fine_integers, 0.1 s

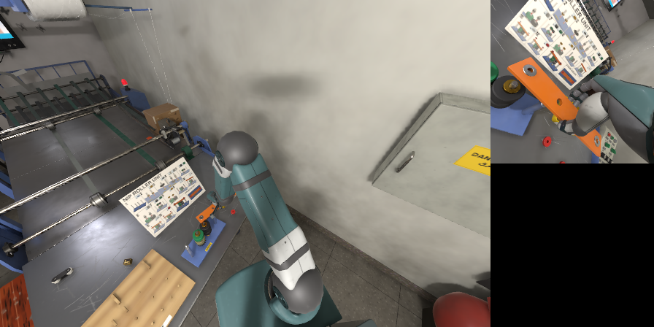R 540 130 203, 8 -15 -99, 89 46 0, 38, tips 15 19 124, 23 72 125, 6 72 125. Base. Camera 18 146 993, 68 -24 -69, -33 -94 0
53955,13028,20308,15550,25529,-1290,3816,1512,1880,12422,2325,7186,12547,595,7206,12461,0,0,0

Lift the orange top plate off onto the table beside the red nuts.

56127,7821,20154,16896,24719,-1409,2326,1724,4535,11728,2181,5709,12160,560,6040,12077,8,0,1
